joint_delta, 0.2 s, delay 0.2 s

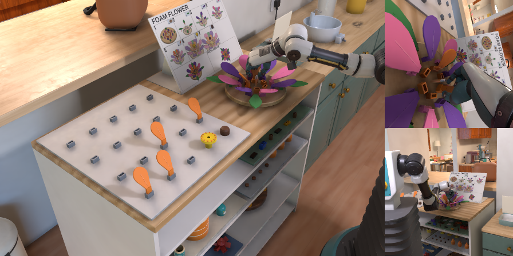R joints 25 7 78 -8 -58 -17, 601 -345 59, 13 -42 -90, 98 18 6, 11, tips 15 28 124, 15 66 126, 6 43 73, -10 41 64, -22 39 58. Torso joints 397. Base. Camera 614 987 774, 14 -79 -59, -99 -16 -2

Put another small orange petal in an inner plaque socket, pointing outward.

R528480578491396481504t500497500i500503500m500500501r500499502l501500502
